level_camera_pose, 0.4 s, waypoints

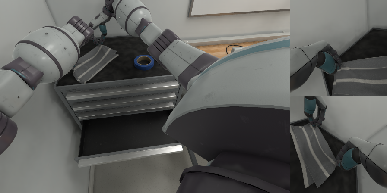R -273 498 849, -4 100 0, -99 -4 -13, 0, tips 22 54 150, 28 72 154, 6 65 152. L -374 498 634, -5 99 12, 99 7 -15, 0, tips 22 -55 150, 31 -72 154, 6 -67 152. Camera 1518, 0 77 64, 100 0 0
R432624462496600500401496487000t500500500i500500500m500500500 L406625409495599512599507485000t500500500i500500500m500500500

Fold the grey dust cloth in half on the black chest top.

R432626463496600499401496487000t504529486i500474489m501494497 Lt501492497i498511496m500503499
